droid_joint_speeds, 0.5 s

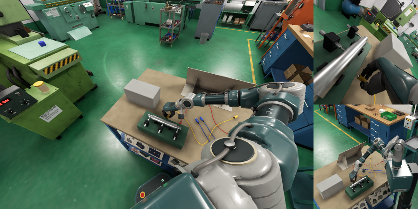R joints 45 82 -83 108 84 -21 -18, 419 -305 49, 0 1 -100, 78 62 0, 10, tips 14 31 124, 24 56 125, 6 54 125, -10 43 56, -22 42 51. Torso joints 821. Base. Head -30 52. Camera 117 -43 686, 53 -30 -79, -50 -87 0

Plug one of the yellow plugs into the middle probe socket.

[-0.01, 0.01, 0.00, 0.04, -0.11, 0.01, 0.11, 1.00, 0.000, 0.000, 0.000, -0.001, -0.003, 0.000, 0.000, 0.000, 0.000, 0.000, 0.000, 0.000, 0.000, 0.000, 0.000, 0.000, 0.000, 0.000, 0.000, 0.00, 0.00]
